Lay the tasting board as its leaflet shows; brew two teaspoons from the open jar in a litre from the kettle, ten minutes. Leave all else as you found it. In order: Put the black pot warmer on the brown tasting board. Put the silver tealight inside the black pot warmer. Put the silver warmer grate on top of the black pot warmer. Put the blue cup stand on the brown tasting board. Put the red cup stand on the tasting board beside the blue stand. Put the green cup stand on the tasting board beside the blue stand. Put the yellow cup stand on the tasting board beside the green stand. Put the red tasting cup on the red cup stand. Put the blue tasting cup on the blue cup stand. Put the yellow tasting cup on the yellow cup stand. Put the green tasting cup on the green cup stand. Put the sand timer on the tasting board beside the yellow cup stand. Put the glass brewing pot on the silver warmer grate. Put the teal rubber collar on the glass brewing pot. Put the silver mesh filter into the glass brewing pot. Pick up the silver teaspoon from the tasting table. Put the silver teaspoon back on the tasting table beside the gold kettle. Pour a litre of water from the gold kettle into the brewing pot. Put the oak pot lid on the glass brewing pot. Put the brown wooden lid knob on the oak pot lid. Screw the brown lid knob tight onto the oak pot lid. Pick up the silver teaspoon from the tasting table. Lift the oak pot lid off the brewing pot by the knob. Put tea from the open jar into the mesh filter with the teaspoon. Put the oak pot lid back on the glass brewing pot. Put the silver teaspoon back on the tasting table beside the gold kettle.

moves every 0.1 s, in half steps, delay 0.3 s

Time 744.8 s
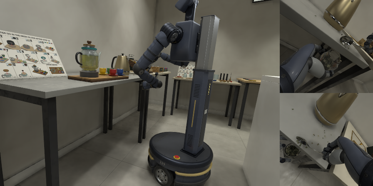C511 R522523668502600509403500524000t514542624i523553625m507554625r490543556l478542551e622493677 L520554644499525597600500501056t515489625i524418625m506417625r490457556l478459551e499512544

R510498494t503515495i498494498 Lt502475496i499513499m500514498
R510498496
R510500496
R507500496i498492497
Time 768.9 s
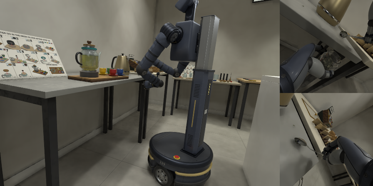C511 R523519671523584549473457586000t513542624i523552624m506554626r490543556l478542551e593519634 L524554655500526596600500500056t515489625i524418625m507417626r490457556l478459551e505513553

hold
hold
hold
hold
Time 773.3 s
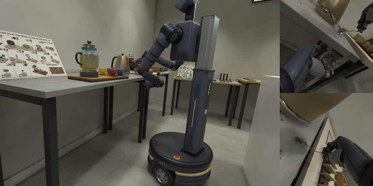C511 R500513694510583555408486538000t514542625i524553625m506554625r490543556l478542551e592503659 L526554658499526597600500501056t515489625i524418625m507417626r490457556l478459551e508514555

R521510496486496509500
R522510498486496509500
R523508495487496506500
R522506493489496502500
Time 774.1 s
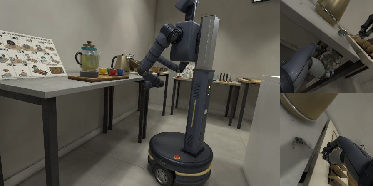C511 R510518692497592538408483535000t514542625i524553625m506554625r490543556l478542551e607509659 L526554658499526597600500501056t515489625i524418625m507417626r490457556l478459551e507514555

R522504491493498497500
R521500489496498498500
R521500489498500497500
R520500487498500497500
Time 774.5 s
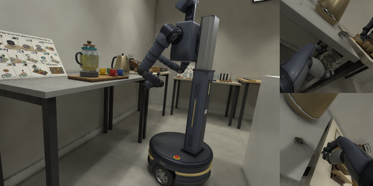C511 R515519690499595532407488534000t514542625i524553625m506554625r490543556l478542551e611510660 L526554658499526597600500501056t515489625i524418625m507417626r490457556l478459551e507514555

R520500487498500497500
R520498490498498497500
R520500490498498497500
R520500487498500497500
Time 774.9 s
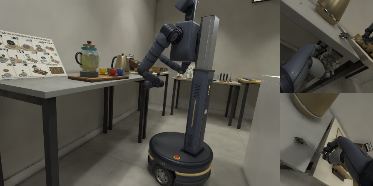C511 R520519687501595530406490533000t514542625i524553625m506554625r490543556l478542551e614511660 L526554658499526597600500501056t515489625i524418625m507417626r490457556l478459551e507514555

R520500487498500497500
R520500487498500497500
R520500490498500497500
R515500493
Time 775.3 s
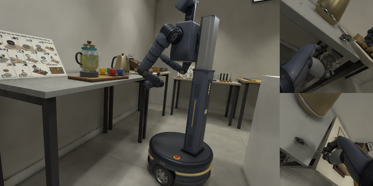C511 R524519685502596529406492533000t514542625i524553625m506554625r490543556l478542551e616511660 L526554658499526597600500501056t515489625i524418625m507417626r490457556l478459551e507514555

R508500495499500498500
hold
hold
hold
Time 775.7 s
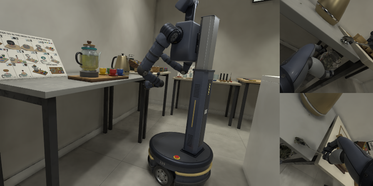C511 R528519683504596528406495533000t514542625i524553625m506554625r490543556l478542551e619511660 L526554658499526597600500501056t515489625i524418625m507417626r490457556l478459551e507514555

hold
hold
hold
R502498499502498499500 L498498497501502502500
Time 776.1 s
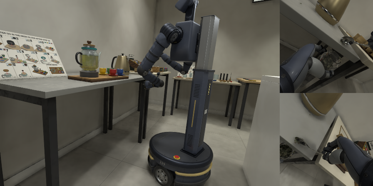C511 R528519683505596527406495533000t514542625i524553625m506554625r490543556l478542551e619511660 L526554658499526597600500501056t515489625i524418625m507417626r490457556l478459551e507514555

R503498498 L497498492
R506500494500498500500
R507500493500498500500
R508500495500498500500
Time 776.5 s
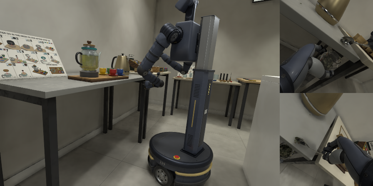C511 R528519683505596528405495532000t514542625i524553625m506554625r490543556l478542551e619511660 L525554657500525597600500500056t515489625i524418625m507417626r490457556l478459551e507514554

R508500495500498500500
R508498495500496500500
R508498495500496500500
R508500495500496500500
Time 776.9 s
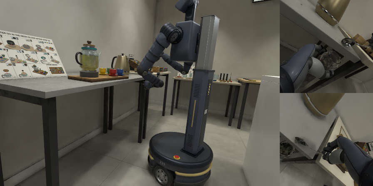C511 R530519681504596528405495531000t514542625i524553625m506554625r490543556l478542551e621512660 L525554657500525597600500500056t515489625i524418625m507417626r490457556l478459551e507514554

R508500495
R507498496500498500500
hold
R502500499
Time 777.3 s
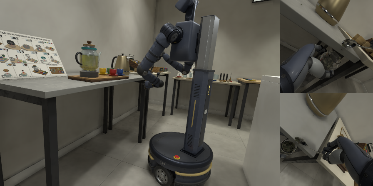C511 R531519680504596528404495528000t514542625i524553625m506554625r490543556l478542551e623512660 L525554657500525597600500500056t515489625i524418625m507417626r490457556l478459551e507514554

hold
hold
hold
hold
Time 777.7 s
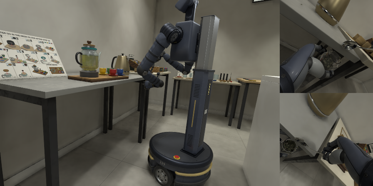C511 R532519680503596528404495527000t514542625i524553625m506554625r490543556l478542551e624512660 L525554657500525597600500500056t515489625i524418625m507417626r490457556l478459551e507514554

Re509484518
R500498500e520460544
Rt502515494m499492496e525446558 L500500500
Re524440556
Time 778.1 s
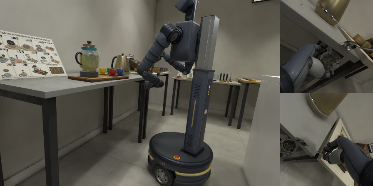C511 R532519680503596528404495527000t514542625i524553625m506554625r490543556l478542551e625510661 L525554657500525597600500500056t515489625i524418625m507417626r490457556l478459551e507514554

Re520438551
Re515438547
Re512438542
Re508436540
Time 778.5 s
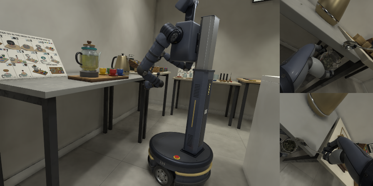C511 R532519680504596529404495527000t514542624i524553625m505554625r490543556l478542551e629498673 L525554657500525597600500500056t515489625i524418625m507417626r490457556l478459551e507513554

Re505438535
Re502440529
Re500438526
Re498442523
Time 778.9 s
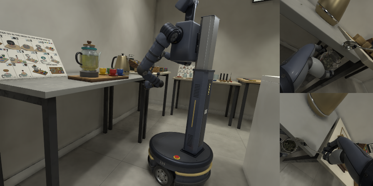C511 R532519680504596529404495527000t514542624i524553625m505554625r490543556l478542551e631484682 L525554657500525597600500500056t515489625i524418625m507417626r490457556l478459551e507514554

Re497442521
Re493440519
Re491442515
Re491446513
